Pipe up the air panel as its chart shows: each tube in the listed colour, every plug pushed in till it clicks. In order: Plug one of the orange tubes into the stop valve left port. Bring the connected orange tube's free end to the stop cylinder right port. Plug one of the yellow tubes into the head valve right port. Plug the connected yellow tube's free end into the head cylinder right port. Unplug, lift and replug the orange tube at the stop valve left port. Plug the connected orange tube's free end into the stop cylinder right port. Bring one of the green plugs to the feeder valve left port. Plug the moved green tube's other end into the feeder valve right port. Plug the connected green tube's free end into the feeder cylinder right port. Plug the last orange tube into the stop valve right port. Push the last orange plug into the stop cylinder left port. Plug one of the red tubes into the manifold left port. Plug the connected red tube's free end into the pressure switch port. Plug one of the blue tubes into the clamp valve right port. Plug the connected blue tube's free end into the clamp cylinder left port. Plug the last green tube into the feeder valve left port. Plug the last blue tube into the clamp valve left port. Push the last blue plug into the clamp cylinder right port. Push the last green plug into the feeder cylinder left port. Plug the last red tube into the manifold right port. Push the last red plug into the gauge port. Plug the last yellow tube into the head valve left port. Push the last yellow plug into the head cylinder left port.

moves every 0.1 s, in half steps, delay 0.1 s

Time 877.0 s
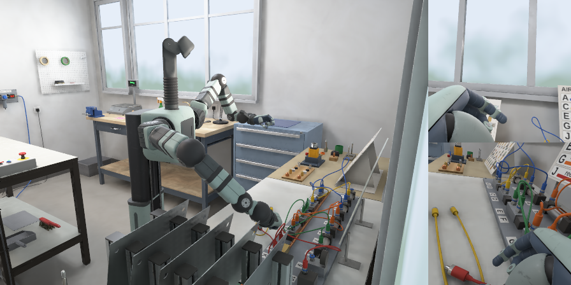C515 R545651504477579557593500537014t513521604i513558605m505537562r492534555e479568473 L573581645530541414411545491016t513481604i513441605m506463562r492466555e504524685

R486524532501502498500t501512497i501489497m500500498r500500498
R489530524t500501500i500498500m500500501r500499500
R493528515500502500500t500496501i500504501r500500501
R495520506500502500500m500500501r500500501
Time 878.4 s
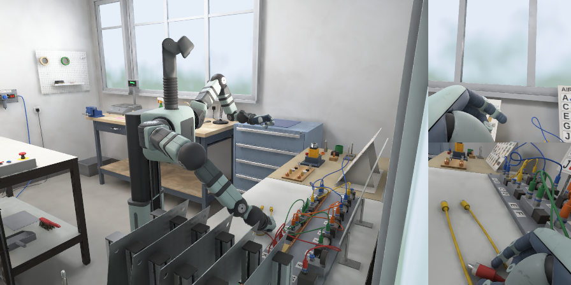C515 R543659512479579558594499535009t514524604i513556605m506537562r492534555e480572474 L573581646530541414411545491016t513481604i513441605m506463562r492466555e504524685

Ri500496500
Rt498504500i500496500
Rt498504500i500495500
Rt498504500i500494500
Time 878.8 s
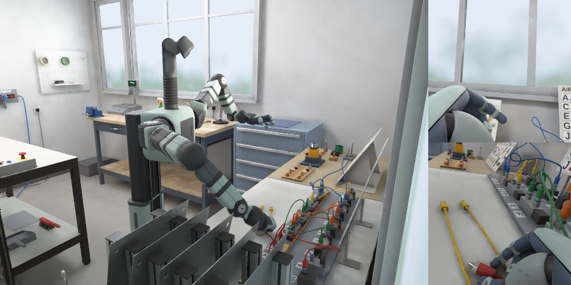C515 R543659512479579558594499535006t515527605i514554606m506537562r492534555e480572474 L573581646530541414411545491016t513481604i513441605m506463562r492466555e504525685

Rt498505500i500494500
Rt498503499i500495498
Rt499509497i501489496m500500499r500500498
Rt499515494i502483493m500500497
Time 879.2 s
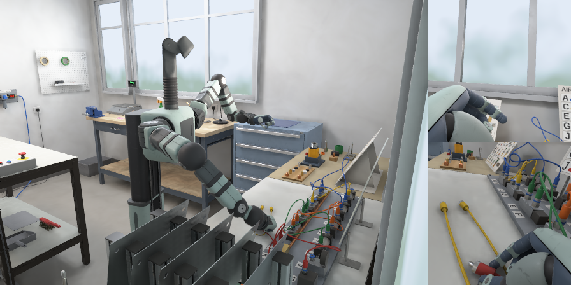C515 R543659512480579558594499535003t515529605i514552606m506537562r492534555e480572474 L573581646530541414411545491016t513481604i513441605m506463562r492466555e504525685

Rt500517493i503482493r500500497
Rm500500497
Rt500515495i502484494m500500497r500500498
Rt498510497i499486495r500500498
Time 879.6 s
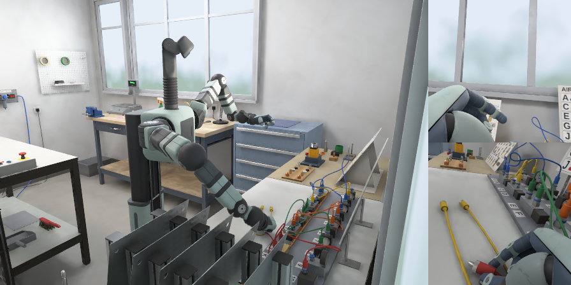C515 R543659512479579558594499535001t516531604i516551606m506537559r492534552e480573474 L573581646530541414411545491016t513481604i513441605m506463562r492466555e504525685

Rt498508498i499488496m500500497r500500498
Rt499507498i500490497r500500498
R494510498t499507498i500492498m500500498r500500498
Rt499506498m500500498r500501498
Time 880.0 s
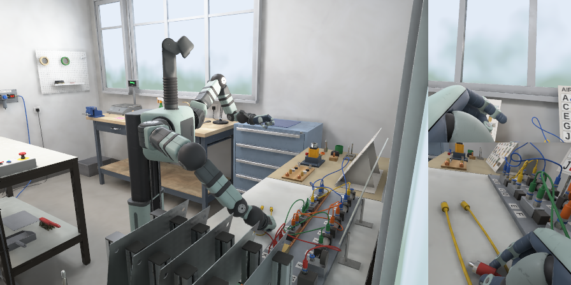C515 R543659513479579558594499535002t515529604i514551606m506537556r492534550e480572474 L573581646530541414411545491016t513481604i513441605m506463562r492466555e504524685

Rt499506498i500493498m500500499
Rt499506498i501494498
Rt499506498i501495498m500500501r500501501
Rt499505499r500500501
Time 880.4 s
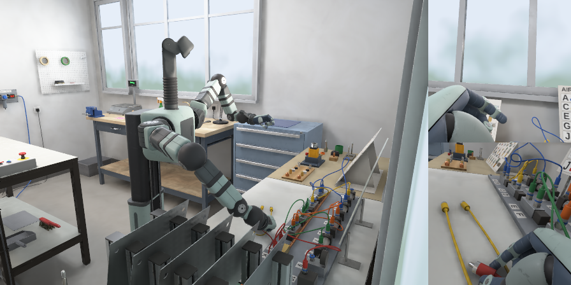C515 R543659513479579558594499535003t515529604i514551605m506537554r492535548e480573474 L573581646530541414411545491016t513481604i513441605m506463562r492466555e504525685

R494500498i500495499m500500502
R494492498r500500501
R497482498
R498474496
